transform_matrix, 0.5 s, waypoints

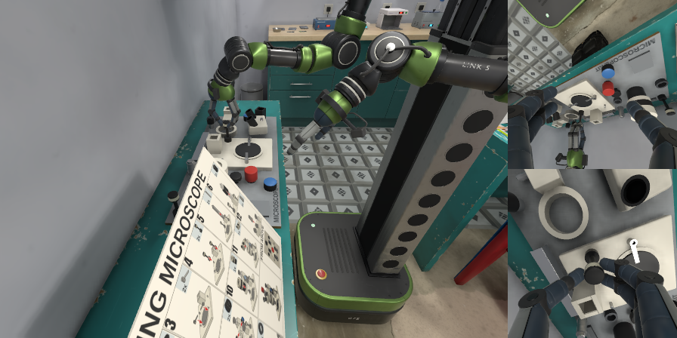R 548 -71 882, -4 2 -100, -97 25 5, 18, tips 0 -17 144, 12 18 146, -12 17 146. L 303 170 960, 39 -31 -87, 63 78 1, 92, tips 0 55 145, 12 -54 147, -12 -54 147. Base. Camera 394 696 1279, 6 -78 -62, -100 -6 -2
right matrix: -0.249 -0.968 -0.042 0.548 -0.968 0.248 0.022 -0.071 -0.011 0.046 -0.999 0.882; gripper: 0.018; thumb: 0.000 -0.017 0.144; index: 0.012 0.018 0.146; middle: -0.012 0.017 0.146
left matrix: -0.675 0.627 0.388 0.303 0.548 0.779 -0.306 0.170 -0.494 0.005 -0.869 0.960; gripper: 0.092; thumb: 0.000 0.055 0.145; index: 0.012 -0.054 0.147; middle: -0.012 -0.054 0.147
base: 0.000 0.000 0.000

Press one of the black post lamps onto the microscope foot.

right matrix: -0.249 -0.968 -0.044 0.548 -0.968 0.248 0.022 -0.072 -0.010 0.048 -0.999 0.887; gripper: 0.059; thumb: 0.000 -0.042 0.145; index: 0.012 0.040 0.146; middle: -0.012 0.040 0.146
left matrix: -0.753 0.580 0.310 0.413 0.557 0.813 -0.166 0.201 -0.349 0.047 -0.936 0.946; gripper: 0.051; thumb: 0.000 0.032 0.145; index: 0.012 -0.034 0.147; middle: -0.012 -0.033 0.147
